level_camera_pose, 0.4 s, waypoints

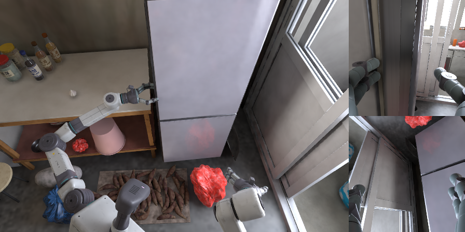R 273 844 297, 27 77 57, -90 -1 44, 126, tips 0 -75 146, 12 74 147, -12 74 147. L -118 928 825, 97 0 25, 25 0 -97, 84, tips 0 51 146, 12 -50 147, -12 -50 147. Camera 1167, 0 81 58, 100 0 0
R568711324527577557410499544126t500500500i500500500m500500500 L470732456597500525525500403084t500500500i500500500m500500500

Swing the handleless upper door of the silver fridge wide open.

R568711325 L473732456597500525525500403085i500499500m500499500
